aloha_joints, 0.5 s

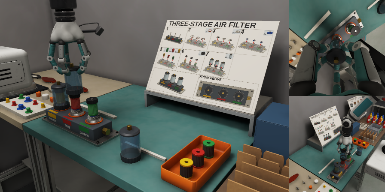R joints -13 5 141 0 34 -164, 382 76 205, 0 0 -100, -100 6 0, 47, tips 0 -34 146, 30 -10 145, 18 25 145, -18 25 146, -31 -11 146. Torso joints 805. Base. Camera -79 -615 391, 72 61 -33, 64 -77 -3
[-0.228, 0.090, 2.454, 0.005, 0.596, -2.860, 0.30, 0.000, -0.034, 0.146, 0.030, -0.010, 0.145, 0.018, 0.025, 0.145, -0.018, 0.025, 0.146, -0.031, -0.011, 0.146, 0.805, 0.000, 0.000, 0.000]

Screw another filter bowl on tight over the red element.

[-0.231, 0.194, 2.464, 0.006, 0.484, -2.857, 0.20, 0.000, -0.018, 0.139, 0.010, -0.006, 0.136, 0.010, 0.013, 0.139, -0.010, 0.008, 0.137, -0.008, -0.008, 0.136, 0.805, 0.000, 0.000, 0.000]
